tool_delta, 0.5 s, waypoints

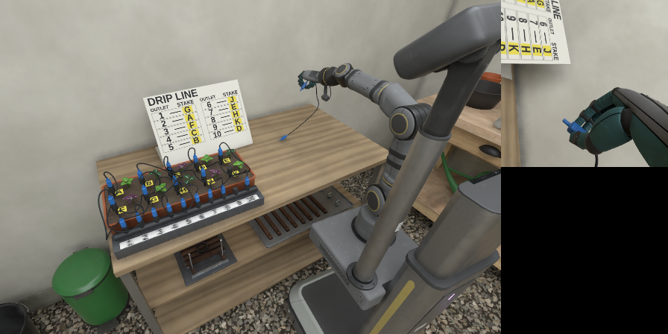R 225 430 1077, -8 74 67, -81 -44 39, 8, tips 13 29 104, 18 50 105, 3 50 105. Base. Camera 1544, 0 63 78, 100 0 0

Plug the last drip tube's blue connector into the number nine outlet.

R457533448459464448492t502515495i499491496m500495498 B500500500
